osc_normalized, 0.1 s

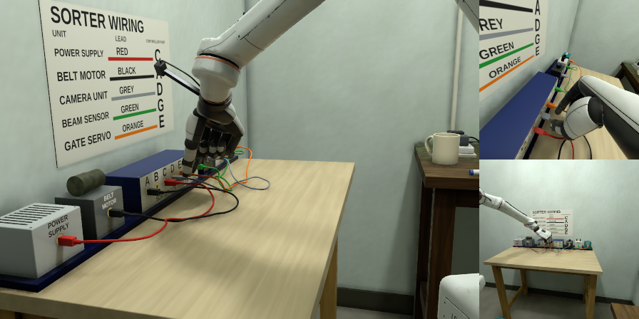R 525 -570 78, 37 -15 -92, -39 -92 -1, 4, tips 22 48 176, 22 84 178, 9 62 105, -14 58 93, -30 55 85. Base. Camera 512 452 303, -9 -97 -20, -99 10 -3

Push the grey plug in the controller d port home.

[-0.033, 0.007, 0.045, 0.000, 0.000, 0.000, 0.79, 0.000, -0.038, 0.000, -0.002, 0.037, 0.000, 0.000, 0.000, 0.000, 0.000, 0.000, 0.000, 0.000, 0.000, 0.000, 0.000, 0.000, 0.000]
